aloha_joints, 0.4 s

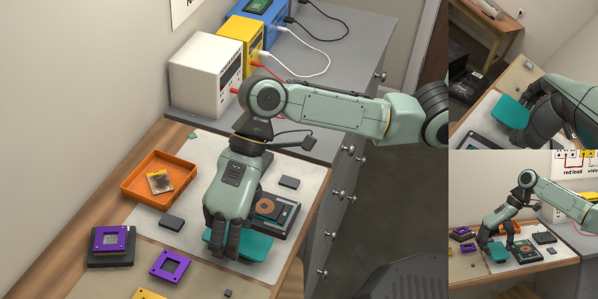R joints -16 20 88 32 -85 -54, 588 271 39, 1 2 -100, 28 96 3, 53, tips 20 17 149, 31 89 150, 8 89 150, -13 51 68. Torso joints 655. Base. Camera 495 897 835, 13 -73 -68, -98 -18 0
[-0.282, 0.345, 1.534, 0.552, -1.486, -0.941, 0.46, 0.020, 0.017, 0.149, 0.031, 0.089, 0.150, 0.008, 0.089, 0.150, -0.013, 0.051, 0.068, 0.655, 0.000, 0.000, 0.000]

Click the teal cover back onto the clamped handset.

[-0.282, 0.348, 1.540, 0.552, -1.496, -0.936, 0.33, 0.021, 0.027, 0.148, 0.030, 0.083, 0.149, 0.008, 0.084, 0.148, -0.013, 0.051, 0.068, 0.655, 0.000, 0.000, 0.000]
